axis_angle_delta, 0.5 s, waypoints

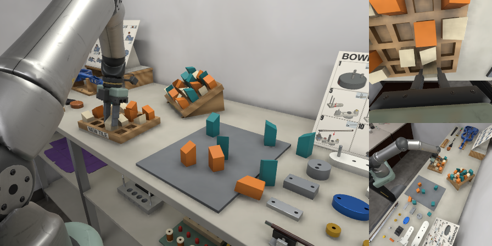R 601 -193 56, -13 21 -97, -86 -51 0, 31. Base. Camera -256 -128 406, 85 -34 -41, -38 -92 -4

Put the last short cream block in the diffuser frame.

position: 0.0 0.1 -1.0; rotation: 0.02 -0.89 -0.46 0.1; gripper: 2.1
base: 0.0 0.0 0.0
